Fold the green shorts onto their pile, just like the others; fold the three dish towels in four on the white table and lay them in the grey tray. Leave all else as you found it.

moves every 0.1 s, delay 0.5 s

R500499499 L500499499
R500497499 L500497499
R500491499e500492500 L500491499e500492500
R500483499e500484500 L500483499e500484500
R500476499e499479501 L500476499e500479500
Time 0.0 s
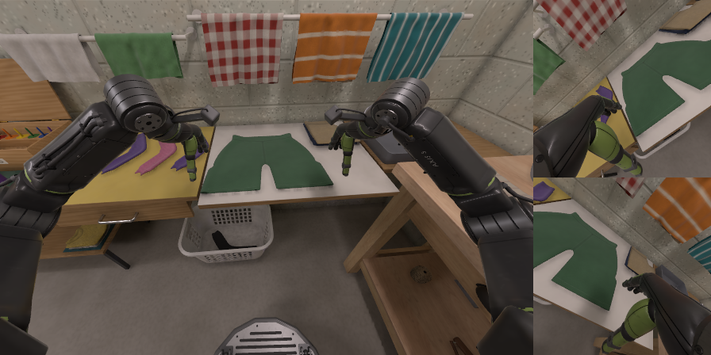C544 R553580353500600500498500600096t515488623i521606624m504606625r487607622l472604602e607572293 L455577345500600500501500400096t515512623i521394624m504394625r487393622l472396602e394565292 E499544

R500473499e499476502 L500473499e501477501
R499475499e499477501 L500475499e501478501
R500477499e500478500 L500476499e500478500
R500477499e500479500 L500478499e500478500
R500477499e500478500 L500477499e500479500
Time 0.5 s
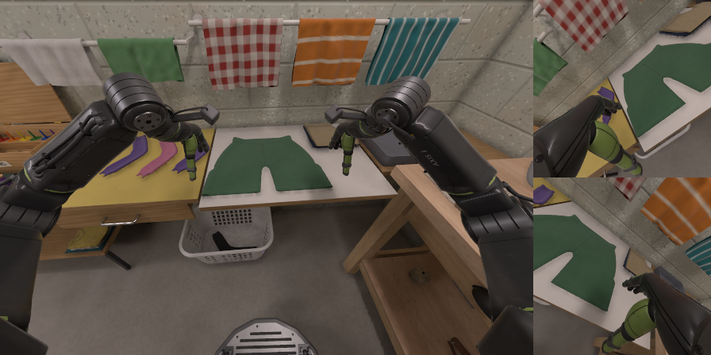C544 R553579353500600500498500600096t515488623i521606624m504606625r487607622l472604602e607573293 L455577345500600500501500400096t515512623i521394624m504394625r487393622l472396602e394566293 E499544

R500477498e500478500 L500477498e500479500
R500477498e500479500 L500477498e500479500
R500479499e500480500 L500480499e499480499
R500484499e500483499 L500485499e499482498
R500492499e500490499 L499492499
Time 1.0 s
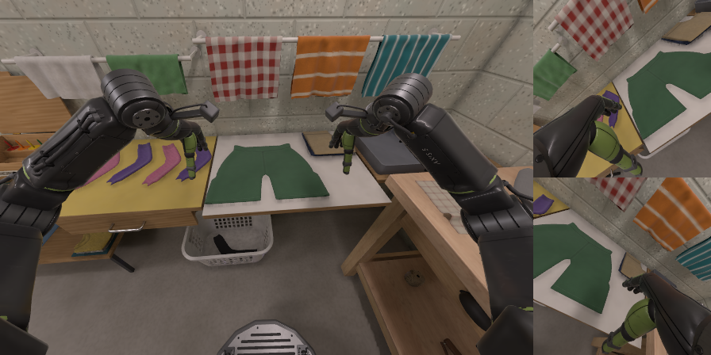C544 R553578353500600500498500600096t515488623i521606624m504606625r487607622l472604602e607573293 L455575345500600500501500400096t515512623i521394624m504394625r487393622l472396602e394565293 E499544

hold
hold
hold
hold
hold
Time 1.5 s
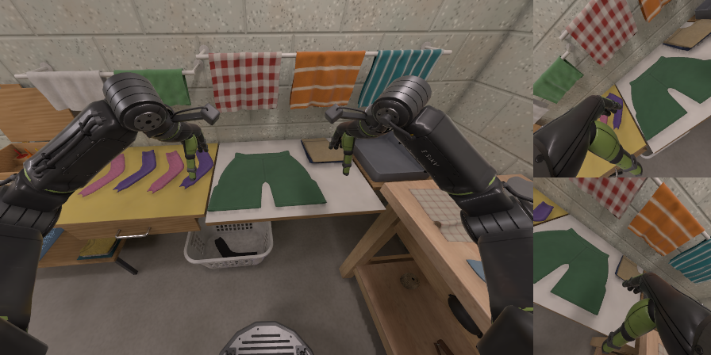C544 R553580353500600500498500600096t515488623i521606624m504606625r487607622l472604602e607573293 L456577345500600500501500400096t515512623i521394624m504394625r487393622l472396602e394566292 E499544

R499499499
R496500498500499502500
R492503496499499504500
R488505495497499507500e500502499
R483506493496498510500e500501499
R479507491495498512500e500502499
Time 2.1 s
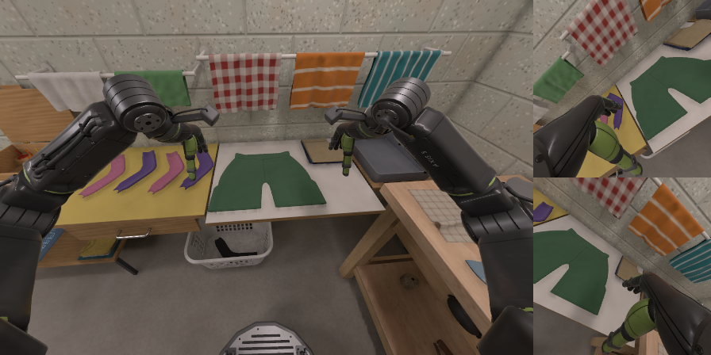C544 R553580353500600500498500600096t515488623i521606624m504606625r487607622l472604602e607572293 L455577345500600500501500400096t515512623i521394624m504394625r487393622l472396602e394565292 E499544

R474508488493498515500e501504498
R470507486491498518500e502505497
R467507482489498521500e500507497
R465505479486499523500e501507496
R463501476483501525500e502506496
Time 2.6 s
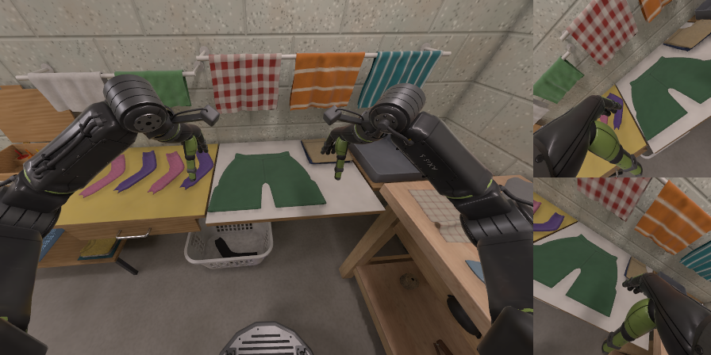C544 R546583351488599496495504600096t515488623i521606624m504606625r487607622l472604602e607573292 L455577345500600500501500400096t515512623i521394624m504394625r487393622l472396602e394565292 E499544

R462497474480502528500e502507495
R462492473477503530500e502509494
R465486473473505530500e502508494
R468480475468507531500e502509494
R472475479464508532500e502509493
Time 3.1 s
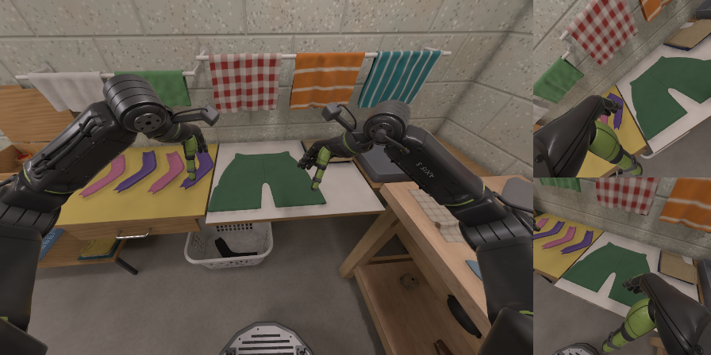C544 R528586341454585475488521597096t515488623i521606624m504606625r487607622l472604602e608576290 L455577345500600500501500400096t515512623i521394624m504394625r487393622l472396602e394565292 E499544

R477471485460509532500e502510493
R483468492456510531500e502511492
R490468501453511531500e502510492
R497468512450512530500e503508492
R503471522448513530500e502508493
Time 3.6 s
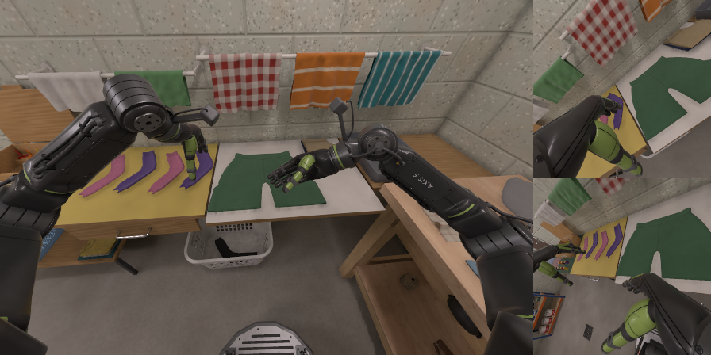C544 R507577327417529453474556579096t515488623i521606624m504606625r487607622l472604602e609580287 L455577345500600500501500400096t515512623i521394624m504394625r487393622l472396602e394565292 E499544

R508476531447513530500e500508494
R514482538446512529500e499507496
R518488543445512529500e498505498
R519495545446513529500e497504501
R520502544447513528500
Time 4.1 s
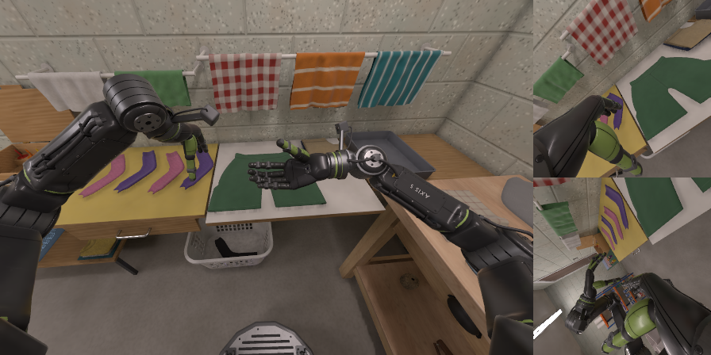C544 R501558329417446484444579525096t515488623i521606624m504606625r487607622l472604602e611585283 L455577345500600500501500400096t515512623i521394624m504394625r487393622l472396602e394565292 E499544

R519510539448512527500
R517516532450511525500
R513521524452510523500e494499507
R508525515453510521500e493500508
R504529505454509518500e493498509
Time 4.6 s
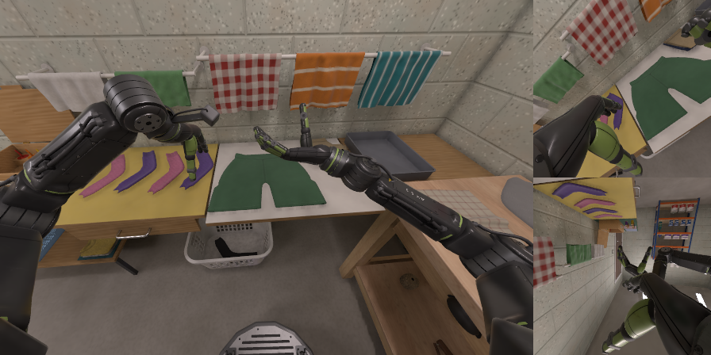C544 R511551355460437567409536480096t515488623i521606624m504606625r487607622l472604602e610587282 L455577345500600500501500400096t515512623i521394624m504394625r487393622l472396602e394565292 E499544

R501530496456508515500e494496509
R498531488458506513500e494496508
R496530480460506510500e494496508
R496527474462505507500e494496508
R495524470464504505500
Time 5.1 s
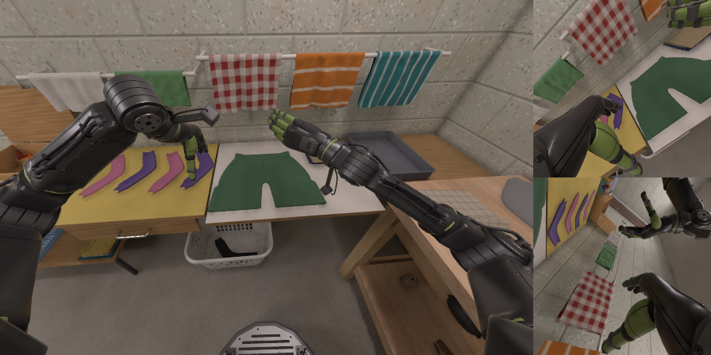C544 R519566370491509599403477494096t515488623i521606624m504606625r487607622l472604602e608587285 L455577345500600500501500400096t515512623i521394624m504394625r487393622l472396602e394565292 E499544

R496521468467504503500
R498517467470503501500
R499513466473502500500
R500510467476502499500
R500507470479501498500e495499505
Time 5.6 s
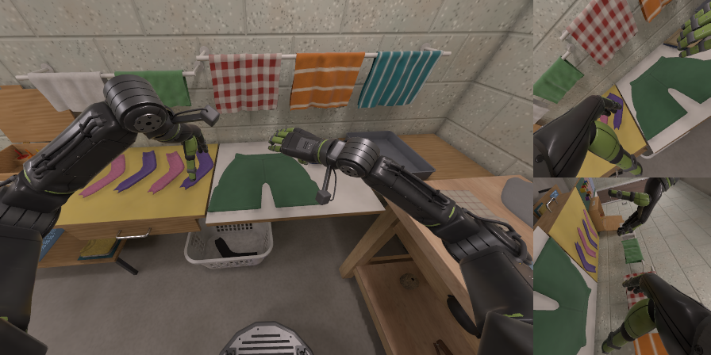C544 R518585360493573568410466528096t515488623i521606624m504606625r487607622l472604602e605585289 L455577345500600500501500400096t515512623i521394624m504394625r487393622l472396602e394565292 E499544

R501505473482500497500e495500505
R502503477486500497500e496499504
R502501481489501497500
R502500485491501498500
R502500490494500499500
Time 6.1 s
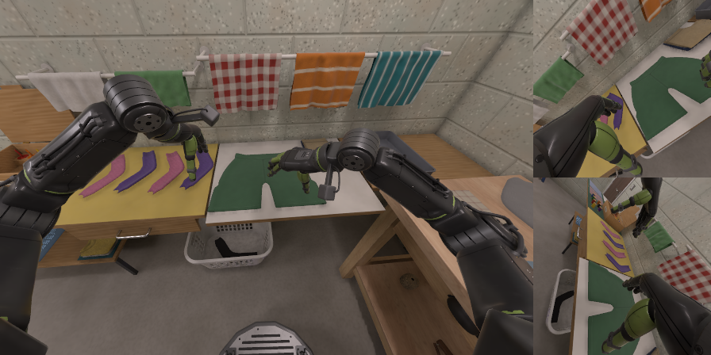C544 R517594341495597524412484546096t515488623i521606624m504606625r487607622l472604602e603583292 L455577345500600500501500400096t515512623i521394624m504394625r487393622l472396602e394565292 E499544

R501500495
hold
R500499499500500499500
R500499499
R500499499500500500500
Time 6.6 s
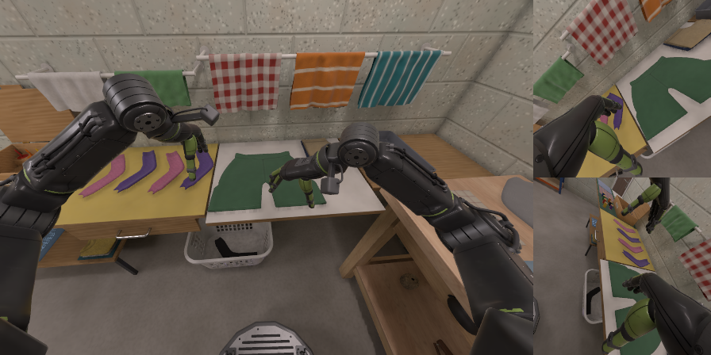C544 R518596330499600501413499548096t515488623i521606624m504606625r487607622l472604602e602582293 L455577345500600500501500400096t515512623i521394624m504394625r487393622l472396602e394565292 E499544

hold
hold
R501498498
hold
hold
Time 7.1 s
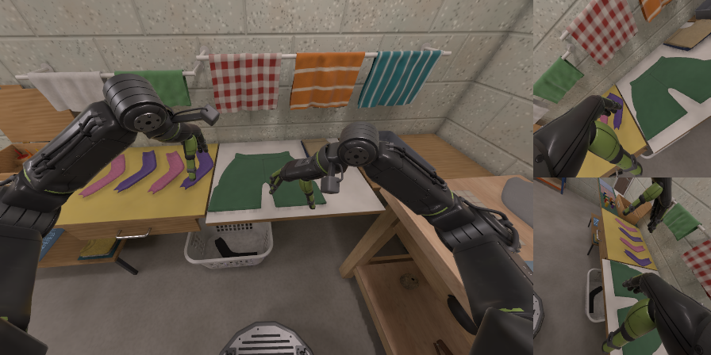C544 R518596330500600500412500548096t515488623i521606624m504606625r487607622l472604602e602582294 L455577345500600500501500400096t515512623i521394624m504394625r487393622l472396602e394565292 E499544

hold
B502500500
B508499499
B517498497
B527497495
B536496494
B544495493
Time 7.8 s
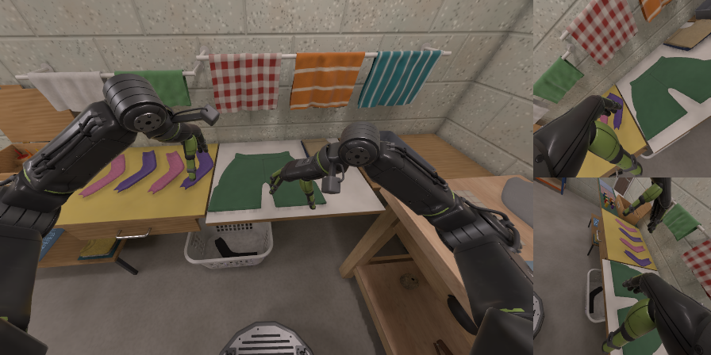C544 R519595330500600500412500548096t515488623i521606624m504606625r487607622l472604602e602582294 L455577345500600500501500400096t515512623i521394624m504394625r487393622l472396602e394565292 E499544

B549494492
B552493491
B552493491
B552494491
B548494492
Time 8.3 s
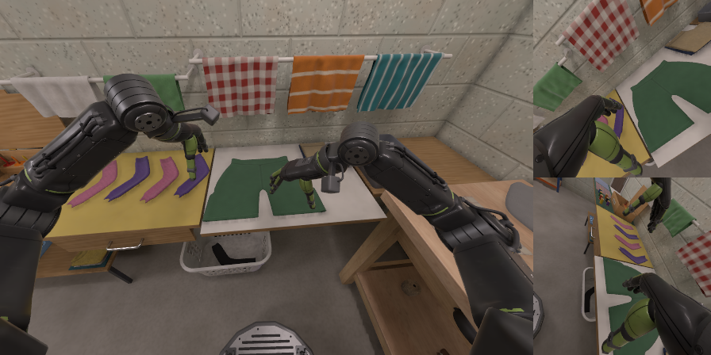C543 R519595330500600500412500548096t515488623i521606624m504606625r487607622l472604602e601582293 L455577346501600500501500400096t515512623i521394624m504394625r487393622l472396602e394565291 E499544

B543495493
B536496495
B527497496
L500498496 B517498497
hold
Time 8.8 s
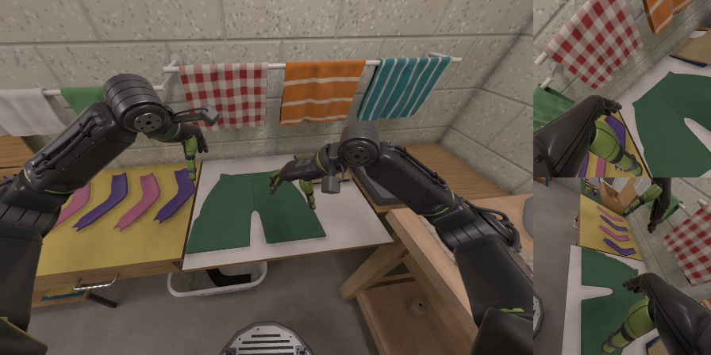C544 R518595329500600500412500548096t515488623i521606624m504606625r487607622l472604602e602581293 L455577345500600499501499400096t515512623i521394624m504394625r487393622l472396602e394565292 E499544

hold
hold
hold
hold
hold
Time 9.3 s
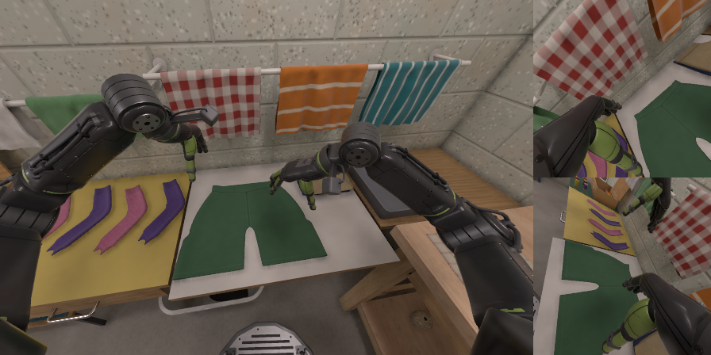C544 R518596328500600500412500548096t515488623i521606624m504606625r487607622l472604602e602581292 L455577344500600499501499400096t515512623i521394624m504394625r487393622l472396602e394565290 E499544

hold
hold
hold
hold
R490505495500498500500t500501500r500498500l500499501 L498506502500504500500t500499500r500502500l500501501
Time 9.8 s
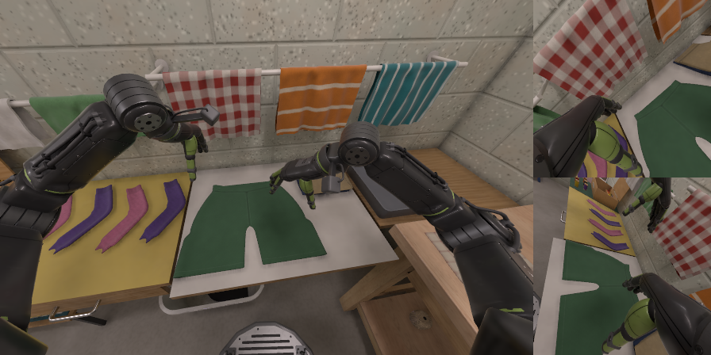C544 R519595330500600500412500548096t515488623i521606624m504606625r487607622l472604602e602582294 L455577345501600500501500400096t515512623i521394624m504394625r487393622l472396602e394565292 E499544

R480511491500496500500t500507502i500497501m500498500r500496500l500497502 L496514506500508500500t500493502i500503501m500502500r500505500l500503502
R474514488500496500500t500504501i500496501m500496500r500496500 L494519507500510500500t500497501i500504501m500504500r500504500
R472515487500496500500t500511502i500496501m500497500r500496500l500497502 L493520507501512500500t500489502i500504501m500503500r500504500l500503502
R470516485500495500500t500502500i500497500m500496500r500497500 L493521507501512500500t500498500i500503500m500504500r500503500
R469517484500494500500t500506501i500496501m500498500r500495500l500496502 L494522508500513500500t500494501i500504501m500502500r500505500l500504502
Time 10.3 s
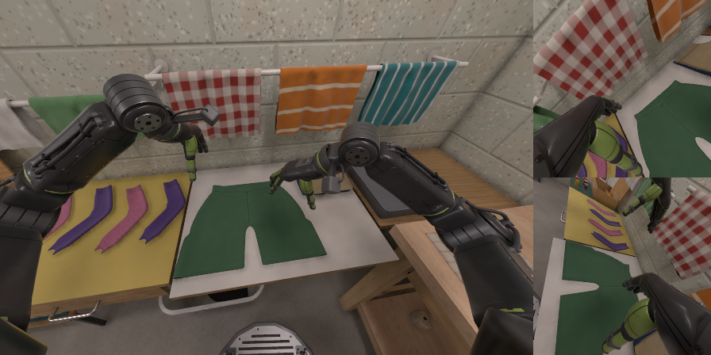C544 R518595330500600500412500548096t515488623i521606624m504606625r487607622l472604602e602582294 L456577345500600500501500400096t515512623i521394624m504394625r487393622l472396602e394565292 E499544

R468517485501494500500t500515502i500490502m500495501 L494523509500513500500t500485502i500510502m500505501
R468518485501494500500t500502499i500496500m500495500r500495500 L494524510500513500500t500498499i500504500m500505500r500505500
R467519485500493501500r500496500l501498501 L494525511500514500500l501502501
R466519485500493501500t500494498i500501498m500496499r500495500l501498501 L495526511501515500500t500506498i500499499m500504500r500505500l501502501
R466518486500494500500t500501499i500498499m500495500r500496500l500497501 L496526511501514500500t500499499i500502499m500505500r500504500l500503501
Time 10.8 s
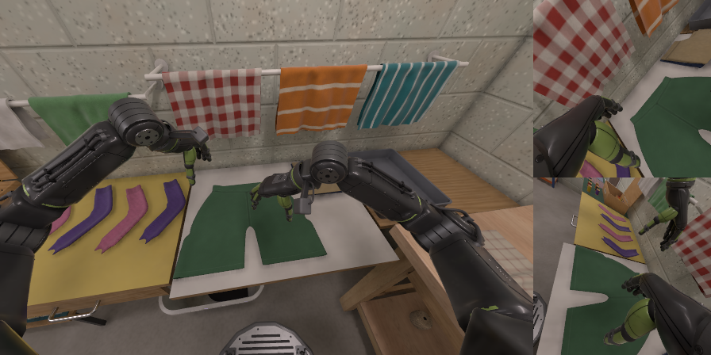C544 R505603324500600500409500541089t515498625i521601625m504602625r488601622l472600604e593587297 L453587349500600500483500402089t515503625i521399625m504398625r488399622l472400605e390571287 E499544

R466518486500494500500t500505500i500496500m500495500r500495500l500496502 L497526512500514500500t500495500i500503500m500505500r500505500l500504502
R468517486501494501500i500494500m500495500 L498525512500514500500t500495500i500504500m500505500
R469517487501494501500t500505500i500496500m500499500r500495500l500494502 L498525512501513500500t500495500i500505500m500505500r500505500l500506502
R469516488500494501500t500516500i500491500m500496500 L498524512501513500500t500496500m500505500
R469516488500493500500t500505500i500495500m500495500r500496500l500495501 L499524513500513500500t500495500i500504500m500505500r500505500l500505501
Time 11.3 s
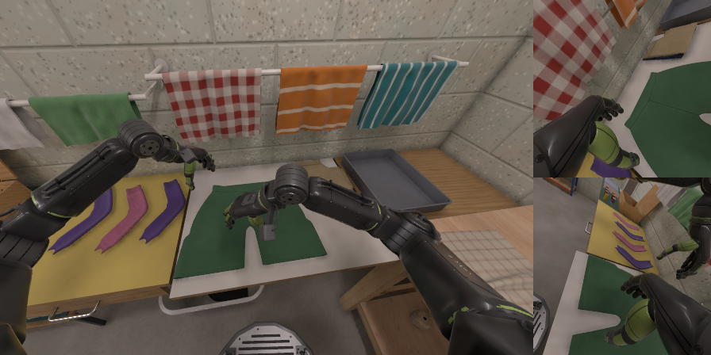C544 R487614316500600500405500530080t515500624i521595626m504596625r488594622l472596606e580593300 L449601355500600500458500409081t515500624i521405626m504404625r488406622l472404606e388576282 E499544

R470516489500494500500r500497500l500497500 L499523513500512500500i500505500m500504500r500503500
R472515489500494501500t500498500i500498500m500495500r500496500l500496500 L499522512501512500500t500493500i500504500m500502500r500504500l500504500
R473514490501494501500t500502500i500498500m500499500l500498500 L499522512501512500500t500497500i500504500m500503500
R475513490501495501500t500510499i500494500m500498500r500497500l500497500 L500520512500511500500t500493500i500503500r500503500l500503500
R476511491500495501500t500502500i500497500m500496500r500498500 L500519511500510501500t501484498i500509499m500506499r500502500
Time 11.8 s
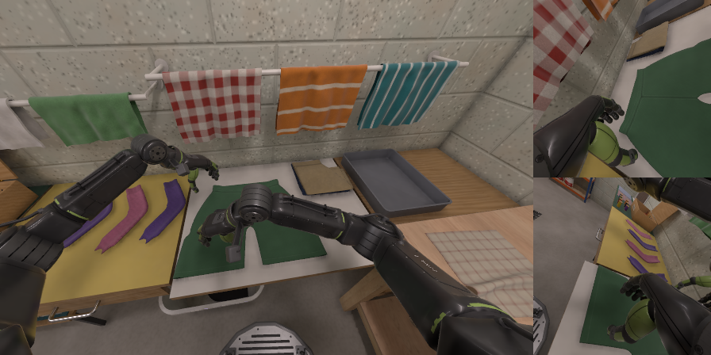C544 R467624309500600500402500518059t515513624i521585625m504589625r488586622l472588609e564598301 L447616363500600500434500425065t515493624i521412625m504413625r488414622l472412609e390581283 E499544

R478511492500495500500t500506500i500496500m500497500r500497500l500497500e480495501 L500518511501509501500t500497500i500502500m500501500r500503500l500502500
R480510493500496500500t500498500i500499500m500496500e483488506 L500516510501509500500t500491499i500506500m500505500
R481509494501496501500t500503500i500498500m500499500r500497500l500498500e484486507 L499515509500508500500t499506501i500500501m500502500r500502500l500502500
R483508494500497501500t500508499i500495500m500498500e485487506 L500513508500507500500
R486506495500497500500t500501500i500499500m500499500e487487505 L501511507500506500500i500499500r500501500
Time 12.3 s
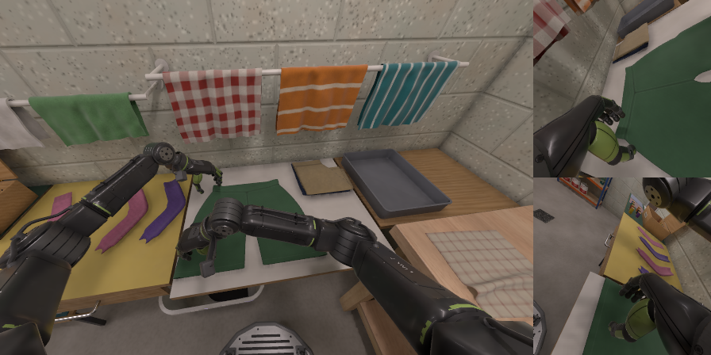C544 R452633304500600500400500507050t515517624i521580625m504584625r488581622l472583609e551601299 L447629370501600500420500440052t515485624i521419625m504418625r488419622l472417609e398585287 E499544

R493503497t500496500i500501500m500498500e492492503 L501506504t500503500
Rm500498500
hold
R501498499
hold
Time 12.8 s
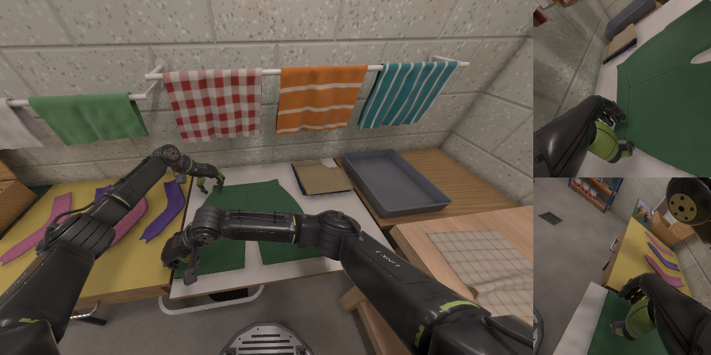C544 R442638301500600500400500499040t515522624i521575625m504580625r488578622l472580609e541596301 L446638375501600500412500453044t515482624i521423626m504422625r488421622l472420609e406587293 E499544

hold
L501498499
L501497499
hold
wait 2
R501502499 L501501498
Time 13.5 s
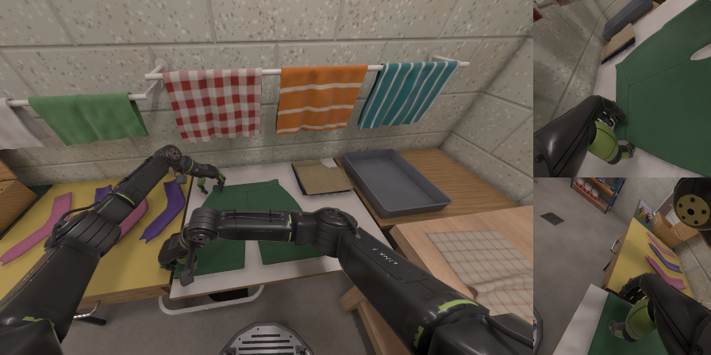C544 R440639301500600500400500498046t515516624i521577625m504577625r488578622l472580609e539594302 L446639376500600500411500454046t515484624i521423626m504422625r488422622l472420609e409587295 E499544

R502507499 L501506498
R503510499 L501510499
R504509500 L501510499
R504507499 L501507499
R502505499 L501504499
R501503499 L501502499
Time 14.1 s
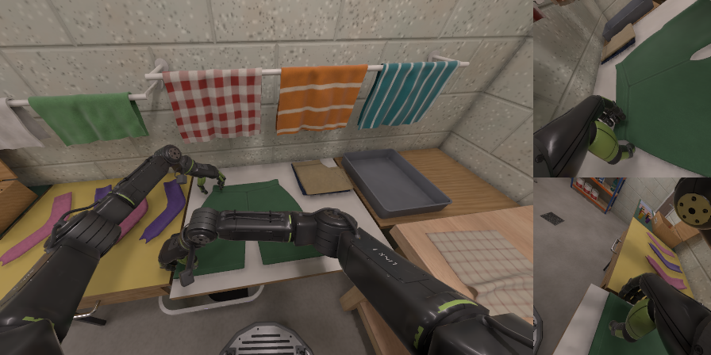C544 R440640301500600500400500498046t515516624i521577625m504577625r488578622l472580609e539594302 L446640376500600500411500454046t515484624i521423626m504422625r488422622l472420609e409587295 E499544

R501502499 L501502498
R501503499 L501502498
L501502499
R501503499500500500500 L501503499m500500501
Rt500501501 Li500499500
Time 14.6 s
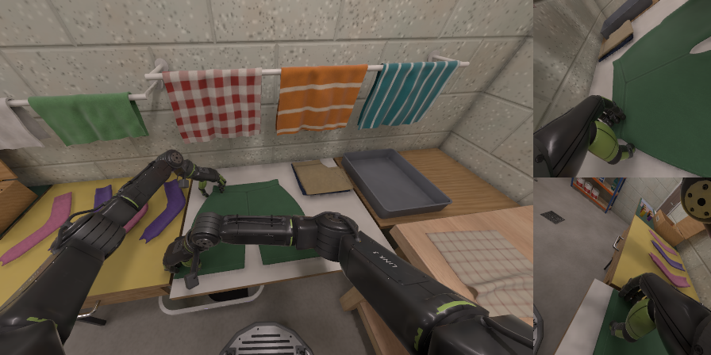C544 R441644301500600500400500498046t515516624i521577625m504577625r488578622l472580609e540596301 L446644376500600500411500454046t515484624i521423626m504422625r488422622l472420609e410588295 E499544

hold
R502502500 L500503498
Rt500502500i501501500m499501501 Lm499499501
Li501498500
Lm499498501
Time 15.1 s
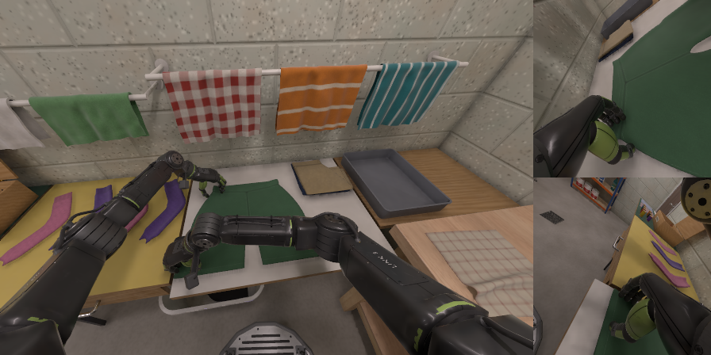C544 R441645301500600500400500498046t515515624i521577625m504577625r488578622l472580609e540597301 L446645377501600500411501454045t515484624i521424625m504424625r488422622l472420609e410589295 E499544

Li501497500m500498501
Ri499500500m500501500
Rt501502500
Rm500502500 Lm500498501
Rt501506499i500498500m500499500r500494500l500494500 L501503499t500495499i499501500m500501500r500506500l500506500
R503502500t501515497i500493499m500496499 Lt501485498i499507500m500503500
R504502500t502525494i500488498m501493498 L502503499t502475494i499512498m500506499
R504502499t503532490i500483497m501490498r500497500l500497500 L502503499t503469490i499517496m500509498r500503500l500503500
R504502499t503525492i500485497m500490499r500496500l500496500 L502503499t502476491i500516496m500510498r500505500l500505500
R504501499i500489497m500492499r500495500l500495500 L501502499t501487495i500512497m500508499r500506500l500506500
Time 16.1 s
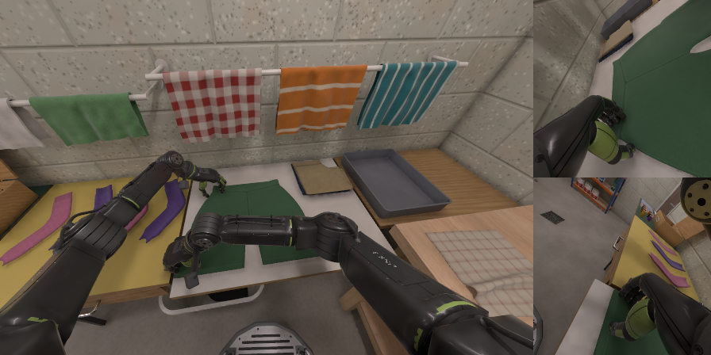C544 R441645301500600500400500498047t515516625i521578625m504577625r488578622l472580609e540596301 L446645377501600501411501454046t515484624i522422625m504423625r488422622l472420609e411589295 E499544

R504501499t501508498i499491498m500492500r500493500l500493500 L502501499500500501500t500494499i500508499m500507500r500506500l500507500
R504502499t500505499r500494500l500494500 L502501500t500498500i500506499r500505500l500506500
R504502499t501508497i499489497m500494499r500495500l500494500 L502502500t498520509i500496503m500500503r500502500l501503500
R505503500t501508497i500489497m500495499r500495500l501495500 L502502500t498515507i500494502m500496502r500503500l501503500
R505503500t501512495i500487496m500494498 L503502500t500503503i500498501m500498502r500503500l500503500
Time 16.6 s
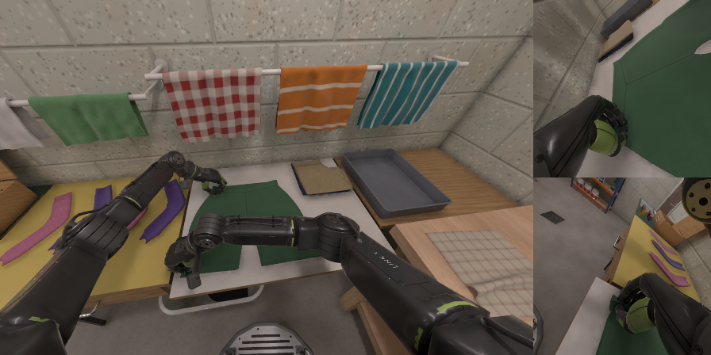C544 R442645301500600500400500498007t517544618i521563623m504569623r488571622l472573609e541597301 L447645377501600500411501454006t517455617i520437622m504432623r488429622l472427610e411589295 E499544

R505503500i500486496l500498500 L503503500t500503501i500495502m500497502r500504500l500503500
R505503500t501513494i500485495m500493498r500498500l500498500 L503503500t501491497i500502500m500501501
R506503500t502514493i500484495r500498500l500498500 L503503500t502481492i500508498m500503500l500501500
R506504500m501493498r500498500l500498500 L504503500t503474488i500511496m500505499
R506504499t501515493i499484494m501493498r500498500l500498500 L503502499i499510496m500504499r500501500l500502500
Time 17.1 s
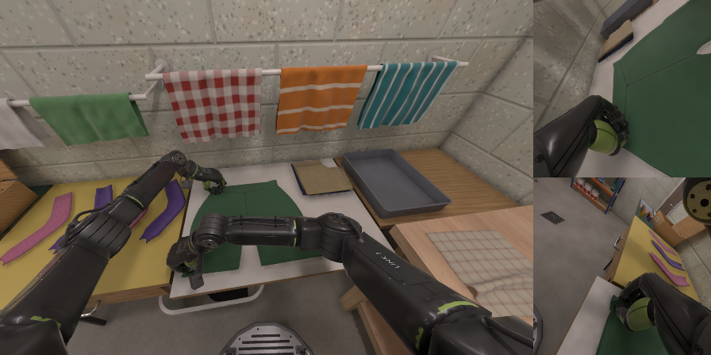C544 R443645301499600500400499498000t517548618i520561624m504561623r488561622l472563609e542597301 L448645378501600501411501454006t516462622i521442623m504439623r488437621l473435610e413589296 E499544

R505503499t501516492i499483494m501493498r500498500 L502502499i499510496m500503499r500502500
Rr500498500l500498500 Li499511496m500503499l500502500
R501499499500500500500t501516492i499482494m500492497r500498500 L501499499500500500500t500509505i500498502m500499503r500504500l500506500
Rt501517491i499482493 Lt500508505m500500503r500504500
Ri499482493m500492497r500498500l500499500 Li500500502m500501502r500504500l500506500
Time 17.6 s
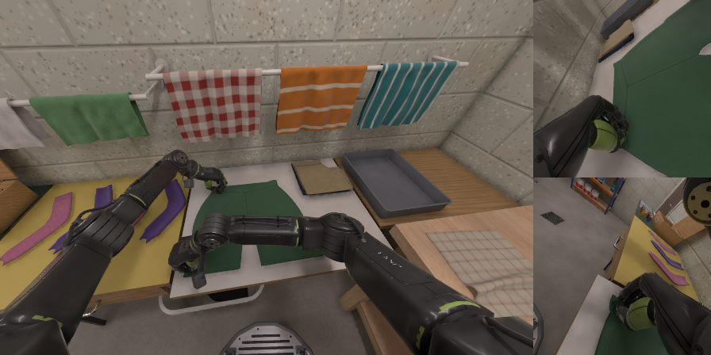C544 R444645302499600500400499498000t518548619i521561625m504559624r488558622l472559609e544597301 L449645379501600501411501454000t516451619i521444623m504443623r488441621l472439610e414589297 E499544

Rt502518491i499481493m501492497l500499500 Lt500500502i500501501m500503501r500504500l501506500
Li500502501m500503501r500504500l501505500
Rl500499500 Lt500497501i500503501m500504501r500505500
Rt502519490i500480492m500492496r500498500l500498500 Lt501496500i500504500m500505500r500504500
Lt501501500i501500500m500495500r500494500l499496500
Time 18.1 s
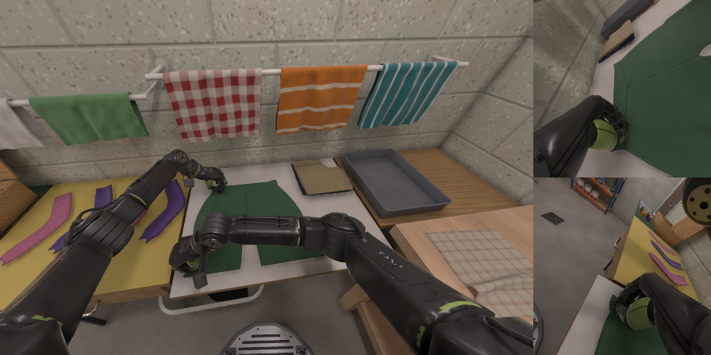C544 R445645301499600500400499498000t517548619i521561625m504558624r488556622l472557609e544597301 L450645379501600501411501455000t515454621i521443624m504444624r488444621l472443610e414588297 E499544

L499499498t500513499i501491500m500492499r500492500l499490500
Rt502519490 L499494497t501507498i500498499m500496499r500495500l500494500
R501500499m501493497 L499491496t501519497i500487499m500486500r500492500l500489500
L499491495t500507499i500495499m500494500l500494499
Rt501520490 L498494494500501499500t500514501i500486500m500486500r500483500l500483500
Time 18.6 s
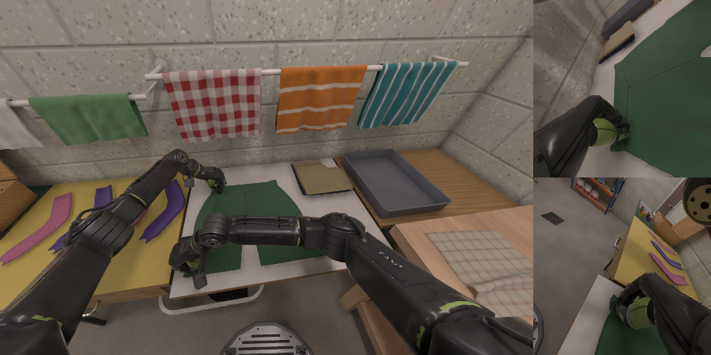C544 R444645301499600500400499498000t517548620i520560626m504557624r488554622l472555609e544597301 L450644379501600501411501455000t514456625i521446626m504448626r488452622l473451610e414588297 E499544

Rm501493497 L497497493501502498500t499505502i500494501m500494501r500491500l500491500
L497499493501502498500t500513501i500487500m500487500r500487500l500487500
Rt501520489i498479492l500499500 L497500494501502498500i500491500m500491500r500489500l501489500
Rr500499500 L499501496
L500502497
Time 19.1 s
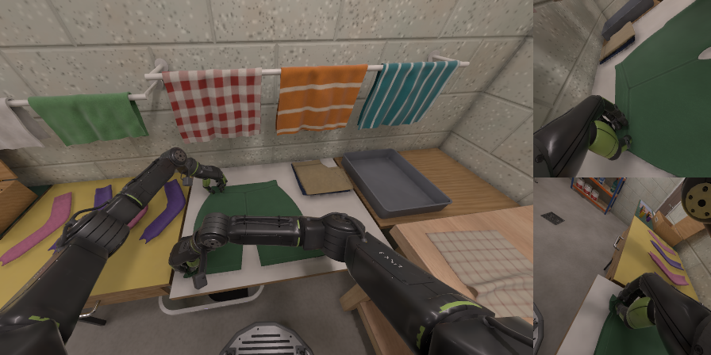C544 R445645301499600500400499498000t518548620i522560626m504555624r488552622l472554609e544597301 L449642377501600500411501454021t516471623i521436625m504436625r488440621l472438609e411588296 E499544

Rm501492497 L501503498
L501503499
Ri500478491
Rr500499499
Rm500492496l500499500
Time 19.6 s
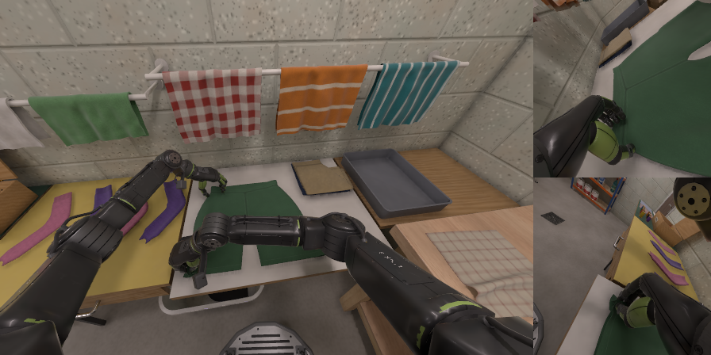C544 R445644301499600500400499498000t517549620i521561626m504555624r488552622l472554609e544597301 L448642375504600502410504457048t515484624i521422625m504422625r488423622l472420610e409589293 E499544

Rt501521489
hold
Rm501492496 L501500499
Rt501521488r500499500 L501501499
L501503499
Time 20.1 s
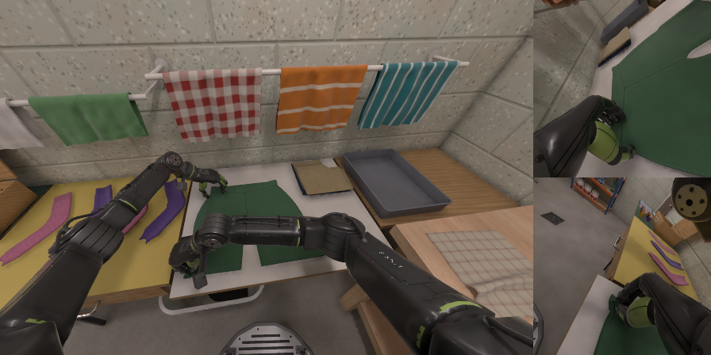C544 R445644301499600500400499498000t518549620i524560626m505555625r488551622l472553609e544597301 L448644375504600502410504457050t515486624i521421625m504421625r488420622l473418610e409590293 E499544

L501503499
L501504498
hold
Lt499499500
L501504499
hold
